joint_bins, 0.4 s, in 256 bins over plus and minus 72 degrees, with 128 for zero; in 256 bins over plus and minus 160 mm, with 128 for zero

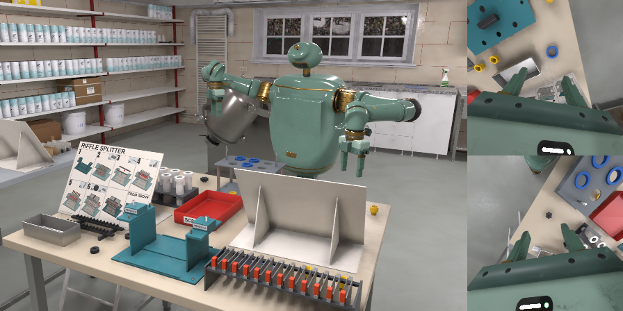R joints 123 58 -99 114 -112 121 -141, 401 -271 336, 0 0 -100, 42 91 0, 62. L joints 100 75 -94 97 128 -112 38, 435 451 219, -1 0 -100, 36 93 0, 70. Torso joints 390. Base. Camera 1751 1053 663, -72 -64 -27, -67 74 1

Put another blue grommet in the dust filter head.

128 128 128 128 128 128 128 143 109 128 127 118 111 154 108 161 128 128 128 128
